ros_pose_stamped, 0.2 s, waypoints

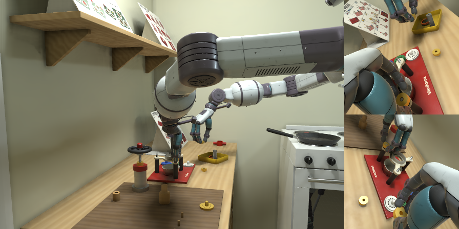R 685 -349 144, 0 0 -100, 61 79 0, 17, tips 21 38 153, 33 77 154, 8 75 154. L 731 -78 114, -1 1 -100, -34 94 1, 32, tips 22 -32 153, 33 -84 154, 9 -83 154. Base. Camera 281 1089 457, 37 -92 -12, -93 -37 -1
right_pose: {position: {x: 0.6850, y: -0.3489, z: 0.1437}, orientation: {x: 0.321, y: 0.947, z: 0.001, w: 0.000}}
right_gripper: {position: 0.0169}
right_thumb: {thumb_x: 0.0210, thumb_y: 0.0385, thumb_z: 0.1530}
right_index: {index_x: 0.0333, index_y: 0.0766, index_z: 0.1541}
right_middle: {middle_x: 0.0084, middle_y: 0.0751, middle_z: 0.1540}
left_pose: {position: {x: 0.7308, y: -0.0783, z: 0.1139}, orientation: {x: 0.172, y: -0.985, z: -0.005, w: 0.002}}
left_gripper: {position: 0.0315}
left_thumb: {thumb_x: 0.0216, thumb_y: -0.0317, thumb_z: 0.1532}
left_index: {index_x: 0.0332, index_y: -0.0842, index_z: 0.1542}
left_middle: {middle_x: 0.0087, middle_y: -0.0829, middle_z: 0.1541}
base: {forward: 0.0000, left: 0.0000, turn_left: 0.000}

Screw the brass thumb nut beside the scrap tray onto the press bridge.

right_pose: {position: {x: 0.6854, y: -0.3493, z: 0.1444}, orientation: {x: 0.321, y: 0.947, z: 0.001, w: 0.001}}
right_gripper: {position: 0.0018}
right_thumb: {thumb_x: 0.0216, thumb_y: 0.0507, thumb_z: 0.1499}
right_index: {index_x: 0.0326, index_y: 0.0693, index_z: 0.1516}
right_middle: {middle_x: 0.0083, middle_y: 0.0701, middle_z: 0.1520}
left_pose: {position: {x: 0.7311, y: -0.0764, z: 0.1139}, orientation: {x: 0.262, y: -0.965, z: -0.003, w: -0.002}}
left_gripper: {position: 0.0323}
left_thumb: {thumb_x: 0.0215, thumb_y: -0.0313, thumb_z: 0.1532}
left_middle: {middle_x: 0.0086, middle_y: -0.0839, middle_z: 0.1545}
base: {forward: 0.0001, left: 0.0000, turn_left: 0.000}
